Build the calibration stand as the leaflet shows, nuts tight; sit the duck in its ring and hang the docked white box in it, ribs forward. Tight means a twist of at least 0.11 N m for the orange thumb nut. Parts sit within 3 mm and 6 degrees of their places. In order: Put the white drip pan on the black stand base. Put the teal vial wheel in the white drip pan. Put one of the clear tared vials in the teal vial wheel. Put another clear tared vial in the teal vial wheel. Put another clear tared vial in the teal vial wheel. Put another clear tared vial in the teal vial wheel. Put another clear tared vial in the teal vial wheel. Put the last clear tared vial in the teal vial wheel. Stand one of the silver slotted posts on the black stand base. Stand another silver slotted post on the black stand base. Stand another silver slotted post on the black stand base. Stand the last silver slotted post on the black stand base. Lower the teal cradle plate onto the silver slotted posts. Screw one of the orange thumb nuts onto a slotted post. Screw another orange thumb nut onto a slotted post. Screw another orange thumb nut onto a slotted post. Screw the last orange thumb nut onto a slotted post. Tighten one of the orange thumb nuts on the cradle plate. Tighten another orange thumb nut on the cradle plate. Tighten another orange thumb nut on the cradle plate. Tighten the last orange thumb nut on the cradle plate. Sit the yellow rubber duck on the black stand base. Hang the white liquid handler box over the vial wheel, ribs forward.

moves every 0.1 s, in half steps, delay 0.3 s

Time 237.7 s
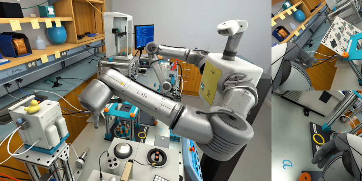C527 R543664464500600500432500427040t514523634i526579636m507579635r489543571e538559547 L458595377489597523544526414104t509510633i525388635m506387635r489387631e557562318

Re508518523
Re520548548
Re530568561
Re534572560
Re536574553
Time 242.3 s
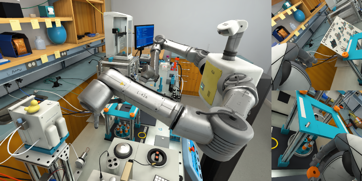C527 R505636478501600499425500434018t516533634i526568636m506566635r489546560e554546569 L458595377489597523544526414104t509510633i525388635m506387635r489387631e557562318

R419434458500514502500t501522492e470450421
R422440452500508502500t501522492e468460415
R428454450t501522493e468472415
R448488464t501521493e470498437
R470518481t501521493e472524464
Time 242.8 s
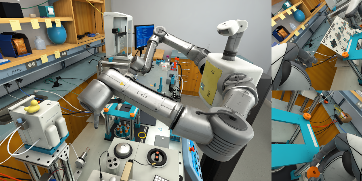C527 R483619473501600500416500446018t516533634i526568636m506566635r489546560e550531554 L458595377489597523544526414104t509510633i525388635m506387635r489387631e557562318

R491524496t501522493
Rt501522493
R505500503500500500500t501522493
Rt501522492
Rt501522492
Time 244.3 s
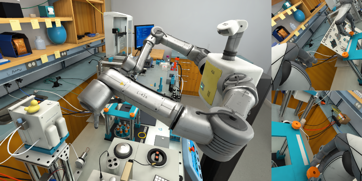C527 R471620465501600497415499447018t516533634i526568636m506566635r489546560e543532543 L458595377489597523544526414104t509510633i525388635m506387635r489387631e557562318

Rt500522493
Rt500522492
Rt500522492
R502502501t500522492
R502504501t500522493
R503506503500512500500t499522493
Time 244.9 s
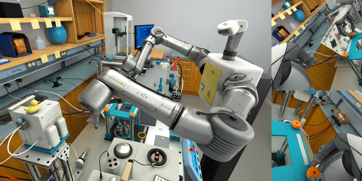C527 R471620465501600497415499447018t516533634i526568636m506566635r489546560e543533544 L458595377489597523544526414104t509510633i525388635m506387635r489387631e557562318

R503502503500534500500t499522493m500493497
R505500503500558500500t499522492
R506498500500578500500t499522492e483510465
R506500499500590500500t499522492
R505498497500594500500t499522493e474496422
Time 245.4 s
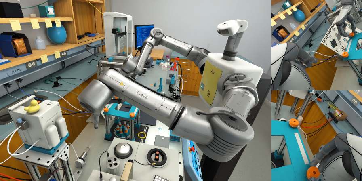C527 R470622466501600497410499456018t516533634i526568636m506566635r489546560e543535544 L458595377489597523544526414104t509510633i525388635m506387635r489387631e557562318

R503498497502594500500t499522493
R504498499502594501500t499522493
R504498499502594500500t499522493e479508398
R504498499502594500500t499522493
R504498499504594499500t499522493
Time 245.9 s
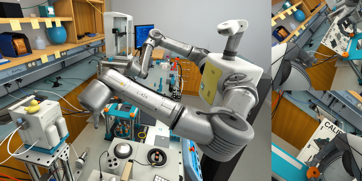C527 R471622465499600496405500530018t516533634i526568636m506566635r489546560e538535531 L458595377489597523544526414104t509510633i525388635m506387635r489387631e557562318

R501498498504594499500t499522492
R501498498502596500500t499522492e489542400
R501498498500596500500t499522492
R504498499501588498500t498522493e498546403
R504498501501578498500t498522493e504544408
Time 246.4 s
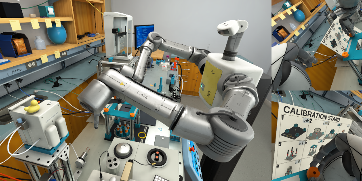C527 R471622465497600499459500591018t516533634i526568636m506566635r489546560e534540509 L458595377489597523544526414104t509510633i525388635m506387635r489387631e557562318

R504498501500554500500t498522493m500493498
R504498501500526500500t498522492
R503498503500508500500t498522492
Rt498522492
Rt498522492
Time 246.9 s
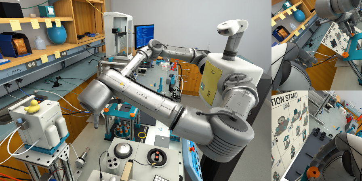C527 R471622464497600501528499596018t516533634i526568636m506566635r489546560e533548490 L458595377489597523544526414104t509510633i525388635m506387635r489387631e557562318

Rt498519494i498487496m500494498
Rt499508498i499494498m500498499
Rt500499500i499500500m500501500
Ri500501500
Rm500501500
Rt500499500i500501500m500501500
Rt500498500i499502500m500502500
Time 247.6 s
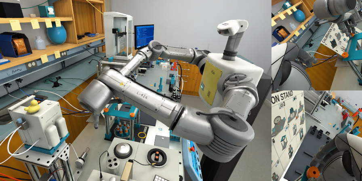C527 R471622464498600502531499595021t515531634i526570636m506567635r489546560e533549488 L458595377489597523544526414104t509510633i525388635m506387635r489387631e557562318

Rt499494500i499506499m500507500r500499502
R505498503t499492500i499509499m501512500r500499506
Rt499494500i500506500m501509500r500497507
Ri500502500m500504500r500498507
hold
R505496503r500500503
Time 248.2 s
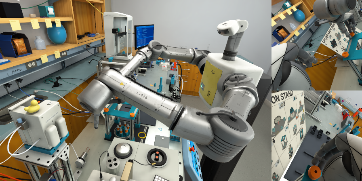C527 R471622464498600502531499595037t514524634i525578635m507577635r489545565e533549488 L458595377489597523544526414104t509510633i525388635m506387635r489387631e557562318

R503474503
R503448503500498500500
R506432507500486500500e509458504
R514434515500470500500e514432521
R520446532500462500500
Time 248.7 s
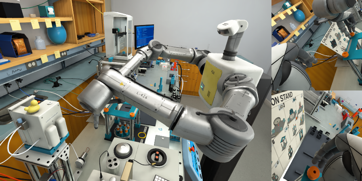C527 R471618464498600502531499595040t514523634i525579635m506579635r489543571e534548489 L458595377489597523544526414104t509510633i525388635m506387635r489387631e557562318

R527462549500460500500
R529486559500460500500
R530504563500460498500
R530516561501460498500
R529522557502460500500
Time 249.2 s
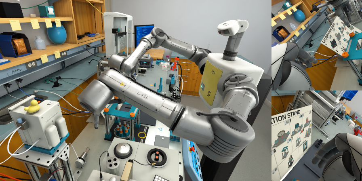C527 R474606471497600501504499600040t514523634i525579635m506579635r489543571e537530500 L459595377489597524544526414104t509510633i525388635m506387635r489387631e557562318

R530528554500462500500
R532530554500462498500e516492570
R530532554500460498500
R530532554500460500500
R530536552500460500500
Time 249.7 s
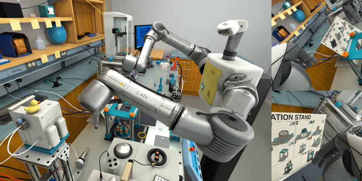C527 R481611485497600501468498595040t514523634i525579635m506579635r489543571e541523521 L458595377489597524544526414104t509510633i525388635m506387635r489387631e557562318

R531536550500460500500
R534538547500460498500
R540538546500460498500
R543540541500460500500e523524568
R547542540498460500500e527524567
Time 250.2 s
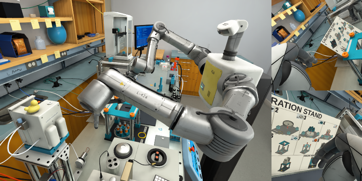C527 R488620498498600501436498577040t514523634i525579635m506579635r489543571e546524540 L458595377489597523544526414104t509510633i525388635m506387635r489387631e557562318

R548540535498460500500e530532569
R549536531500460498500e533542572
R551536524500462498500e532548570
R554536519498460500500e537558573
R557536515498460500500e540556570
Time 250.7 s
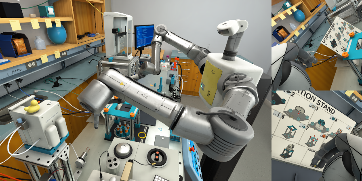C527 R499631507498600500413498549040t514523634i525579635m506579635r489543571e553529559 L459595377489597523544526414104t509510633i525388635m506387635r489387631e557562318

R559536512500460500500e539546558
R559534506500460500500e534536543
R559534498500460498500e530530538
R562532493498460499500e529528532
R562532491498460499500
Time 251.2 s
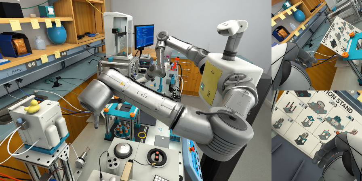C527 R513640511498600501401498516040t514523634i525579635m506579635r489543571e563541576 L459595377489597523544526414104t509510633i525388635m506387635r489387631e557563318

R561530487500460498500
R559530487500460498500
R558528485500460500500
R558528485498460499500e516520515
R560530485500460498500
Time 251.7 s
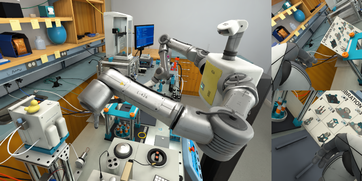C527 R528648508499600500402499479040t514523634i525579635m506579635r489543571e570549584 L459595377489597523544526414104t509510633i525388635m506387635r489387631e556562318

R558530485500460498500
R559532487500460498500
R557532488500460498500
R551536489500464498500e498524500
R539540492498472499500e493526498
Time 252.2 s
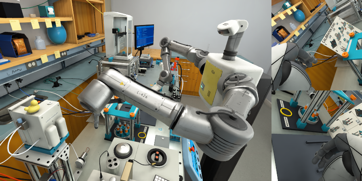C527 R543656504499600500416500446040t514523634i525579635m506579635r489543571e574555588 L458595377489597523544526414104t509510633i525388635m506387635r489387631e556562318

R524530496498482499500e493518498
R510512500e498508499
Re497500497
hold
R502498500
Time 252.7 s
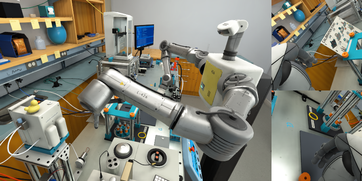C527 R553664502500600500432500427040t514523634i525579635m506579635r489543571e575561589 L458595377489597523544526414104t509510633i525388635m506387635r489387631e556563318

R502500500t500501500
R500516502m500499500
R499536502
R499546502e496548499 Le493500506
R502546500e502552501 Le493498506
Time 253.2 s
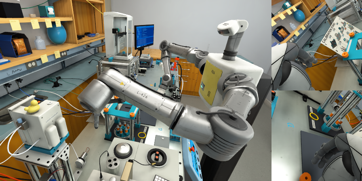C527 R553664501500600500432500427040t514523634i525579635m506579635r489543571e575561589 L459595377489597523544526414104t509510633i525388635m506387635r489387631e556563318

R502530501e505540503 Le495500503
R502510501e502514501
Re500502500
hold
Rt500501500i500499500
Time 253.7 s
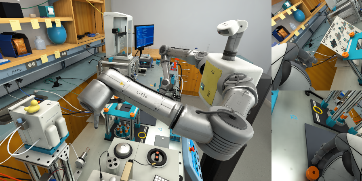C527 R552674502501600500432500427039t514523634i525579635m506578635r489543571e575571589 L458595377489597523544526414104t509510633i525388635m506387635r489387631e556562318

Rt501505500i500496500m501496500
Rt501508500i500492500m501493500
Rt502510500i500490500m500490500
Rt501504500i500495500m500490500
Ri500498500m500495500
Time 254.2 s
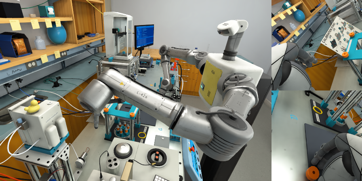C527 R552674502500600500432500427033t515526634i525576635m507576635r489543571e575572590 L458595377489597523544526414104t509510633i525388635m506387635r489387631e556562318

R502500500t500503499i500497499m500500499
Rt501512496i499493498m499498498r500501498
Rt502520494i499490497m499493497r500500497
Rt502522492i498488496m500491496r500500497
R502496500t502521493m500492497r500500497
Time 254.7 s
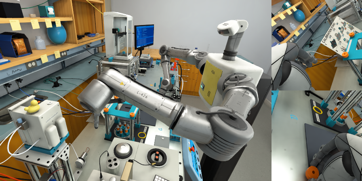C527 R552674502500600500432500427021t515532634i526569635m507567635r489543571e575572590 L458595377489597523544526414104t509510633i525388635m506387635r489387631e556562318

R495476497t502520493i498487496r500500497
R482450494t501520493r500500497
R460430487t501520493r500501497
R437424479502498500500t501520493r500501497
R425422471t501520493r500501497
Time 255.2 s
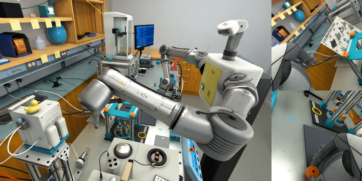C527 R551671501500600499432500427017t516534633i526569635m507566634r489544566e575570590 L458595377489597523544526414104t509510633i525388635m506387635r489387631e556563318

R421420466t501520493e458414455
R426418461500498502500t501520493r500501498e457412445
R433418455t501520493
R441416447t501520493r500502499
R448416441t501520493
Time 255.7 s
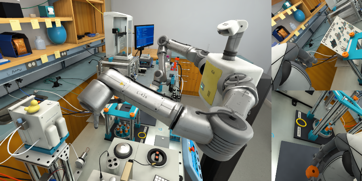C527 R534652495501600500432501426017t516534633i526569635m507566634r489545561e568551583 L458595377489597523544526414104t509510633i525388635m506387635r489387631e556563318

R454418433500498502500t501520493
R459422426t501520494
R463424419t501520494e475422407
R469424417t501520493e482422403
R471430419t501520493e488428404
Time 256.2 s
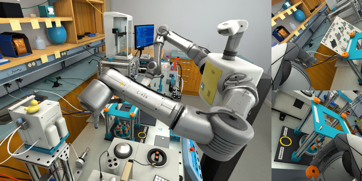C527 R519631480500600500434500425017t516534633i526569635m507566634r489547560e559529567 L458595377489597523544526414104t509510633i525388635m506387635r489387631e557562318

R474438420t501520493
R480472437498498500500t501520493
R488506460t501520493
R494520485t501520493
Rt501520493
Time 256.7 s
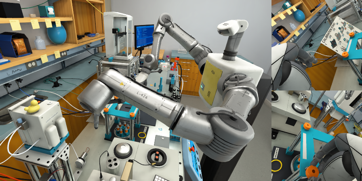C527 R511614458500600501434501425017t516534634i526569635m507566634r489547560e556510542 L459595377489597523544526414104t509510633i525388635m506387635r489387631e557562318

Rt501520493
Rt501520493
Rt501520493
Rt501520493
Rt500520493
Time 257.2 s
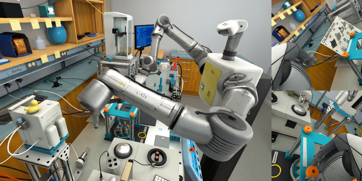C527 R509617455500600500434500425017t516534634i526569635m507566634r489547560e552512538 L458595377489597523544526414104t509510633i525388635m506387635r489387631e557562318

Rt500520493e492522516
Rt500520493e488542534
Rt500520493e485558545
Rt500520493e485566545
Rt500520493e485574545
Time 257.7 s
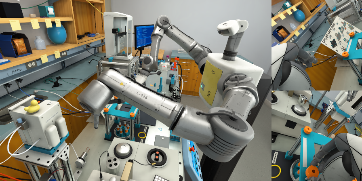C527 R509617454500600500434500425017t516534634i526569635m507566634r489547560e552514540 L458595377489597523544526414104t509510633i525388635m506387635r489387631e557562318

R504500501t500520493e485584545
Rt500520493e484596543
Rt500520493e485604541
Rt500520493e487608532
Rt500520493e490612525
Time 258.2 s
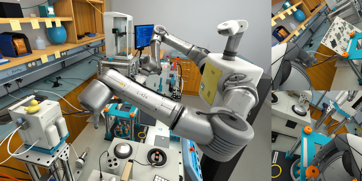C527 R509617454500600500434500425017t516534634i526569635m507566634r489547560e549530552 L458595377489597523544526414104t509510633i525388635m506387635r489387631e557562318

Rt500520493e492596516
Rt500520493i498486496
Rt500520493
Rt500520493
R502498501t500520493
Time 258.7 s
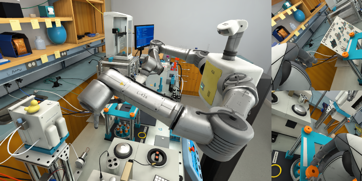C527 R509617455500600500434500425017t516534634i526569635m507565634r489547560e546556561 L458595377489597523544526414104t509510633i525388635m506387635r489387631e557562318

Rt500520493
R499502504498500499500t500520493
R500506506495500497500t500520493
R500510506495500497500t500520493
R501510504t500520493i497486495
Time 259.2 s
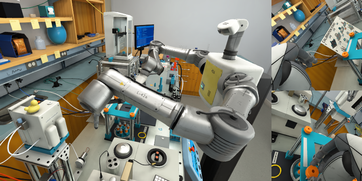C527 R509617454500600500434500425017t516534634i527569636m507565634r489547560e546558561 L458595377489597523544526414104t509510633i525388635m506387635r489387631e557562318

R500510502t500520493
R502510501t500520493
R503508503t500520493
Rt500520493
Rt500520494m500494498
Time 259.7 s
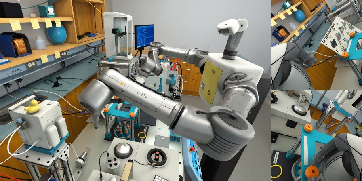C527 R509620455502600497434499424017t516534634i526569635m507565634r489547560e547560562 L458595377489597523544526414104t509510633i525388635m506387635r489387631e557562318

Rt500520494
Rt500520493
R503500503t500520493
R503496503t500520493
R502492501t500520493
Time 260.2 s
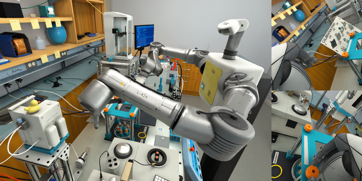C527 R509620455502600497434499424017t516534634i526569635m507565634r489547560e547561562 L459595377489597523544526414104t509510633i525388635m506387635r489387631e557562318

R502490501t500520493
R502490501t500520493
Rt499520493
Rt499520493
Rt499520493
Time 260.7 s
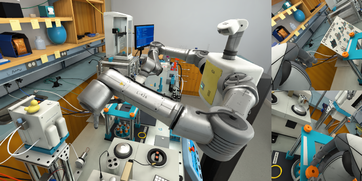C527 R509619455502600497434499425017t516534634i526569635m507565634r489547560e547560562 L458595377489597523544526414104t509510633i525388635m506387635r489387631e557562318

Rt499520493
R502502501498500500500t499520493
R503508503t499520493
R503510503498500499500t499520493
R503510503t499520493
R502508501t499520493
Rt499520493
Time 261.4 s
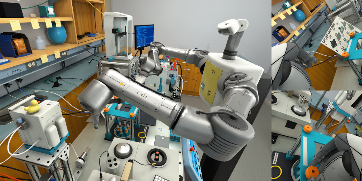C527 R508619455502600497434499425017t516534634i526569635m507565634r489547560e547560562 L458595377489597523544526414104t509510633i525388635m506387635r489387631e557562318

Rt499520493
Rt499520493
Rt499520493
R503500503t499520493
R503504503500502502500t499520493
R505504503500516502500t499520493
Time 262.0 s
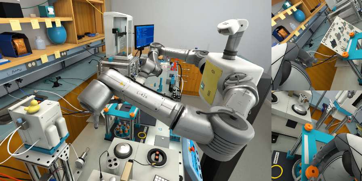C527 R508621455502600496434499425017t516534634i526569635m507565634r489547560e547562562 L458595377489597523544526414104t509510633i525388635m506387635r489387631e557562318

R505502503500534500500t499520493
R505500503500554500500t499520493
R506500500500570500500t499520493
R508500498500578500500t499520493
R508500498500580500500t499520493e463514433
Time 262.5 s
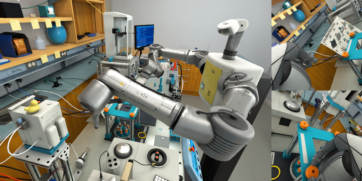C527 R509622455502600496423499436017t516534634i526569635m507565634r489547560e546564562 L458595377489597523544526414104t509510633i525388635m506387635r489387631e557562318

R506500499502580501500t499520493e463508425
R506498499502580501500t499520493
R506498499502572501500t499520493e468498421
R506500500502562500500t499520493e473476433
R504498501502540500500t499520493e482468455
